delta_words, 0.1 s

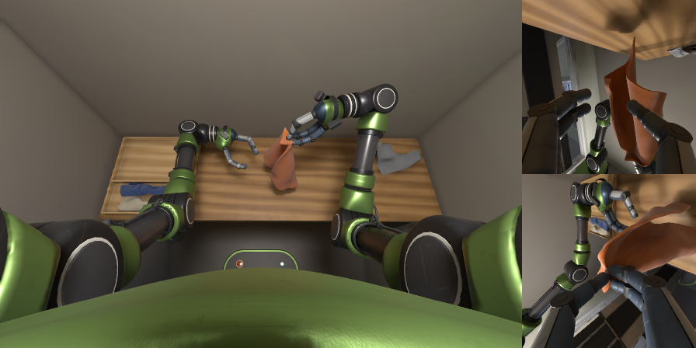R 91 543 356, -75 62 -23, 62 78 7, 0, tips 0 -8 145, 12 7 145, -12 9 146. L -45 738 391, 76 25 -60, 65 -19 74, 50, tips 0 34 145, 12 -33 147, -12 -33 147. Base. Head 0 66. Camera 918, 0 91 41, 100 0 0

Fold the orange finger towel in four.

R right 0t500527483i500481490m500480490 L right 0 open 1t500500500i500500500m500500500 B500500500 E500500
